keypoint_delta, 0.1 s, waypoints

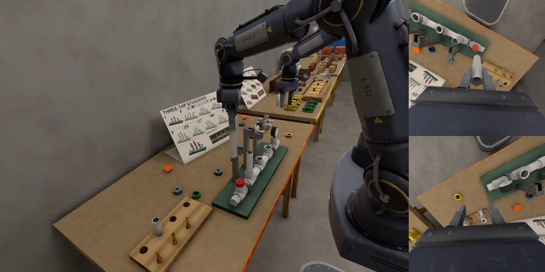R 382 387 1052, 0 100 0, -82 0 -58, 52. L 66 286 637, 0 100 0, -23 0 -97, 24. Base. Camera 628, -4 45 89, 100 9 0

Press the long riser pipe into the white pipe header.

R501500499498500502498500502 L569498541503500510498500491 B500500500
